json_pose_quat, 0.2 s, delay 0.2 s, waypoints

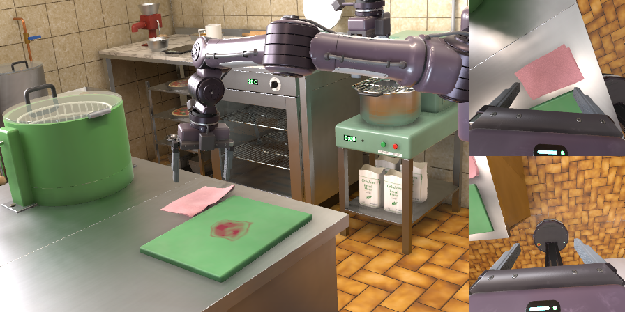R 375 30 1151, 0 0 -100, 0 -100 0, 110. L 614 378 952, 14 8 -99, -51 -85 -14, 110. Camera -352 1247 1443, 66 -67 -33, -73 -68 -9
{"right": {"position": [0.375, 0.030, 1.151], "rotation": [0.001, 1.000, 0.000, -0.001], "gripper": 0.110}, "left": {"position": [0.614, 0.378, 0.952], "rotation": [0.056, -0.959, 0.271, -0.055], "gripper": 0.110}}

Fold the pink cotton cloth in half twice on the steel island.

{"right": {"position": [0.374, 0.031, 1.151], "rotation": [0.001, 1.000, 0.000, 0.000]}, "left": {"position": [0.618, 0.382, 0.955], "rotation": [0.026, -0.994, 0.105, -0.015]}}
